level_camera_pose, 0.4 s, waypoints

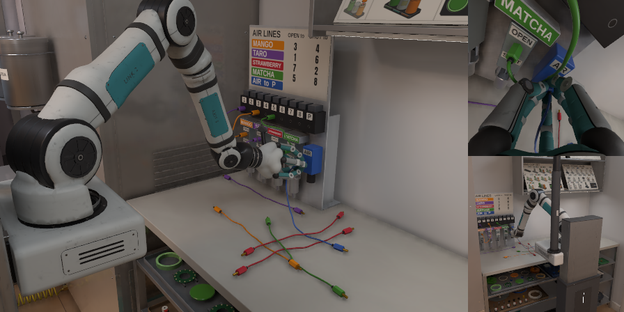R 191 430 1198, 85 28 44, 37 27 -89, 10, tips 0 -6 145, 15 -3 149, 8 16 151, -7 12 149, -9 1 147. Base. Camera 594, 0 32 95, 100 0 0
R548607550585528544537527411010t500500500i500500500m500500500r500500500l500500500 B500500500

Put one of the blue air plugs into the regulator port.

R548608550585528544537527411000t500518487i487503493m493485492r508486491l514501491
